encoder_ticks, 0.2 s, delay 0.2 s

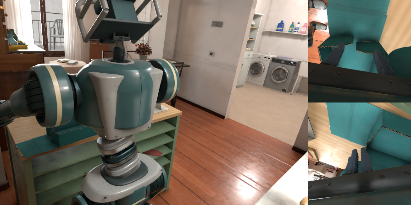R joints 55 43 -69 110 39 -83 26, 502 -183 127, 46 -5 -88, -51 80 -31, 8. L joints 60 20 -68 77 59 -92 -38, 515 92 83, 2 0 -100, 100 1 2, 68. Torso joints 454. Base. Camera -579 383 663, 69 -63 -36, -65 -76 10
2670,2541,1260,3303,2497,1101,2343,8,2727,2272,1269,2928,2720,1001,1613,68,454,0,0,2048

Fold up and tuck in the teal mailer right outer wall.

2619,2629,1366,3088,2675,1229,2337,0,2722,2264,1264,2901,2725,1007,1598,69,453,0,0,2048
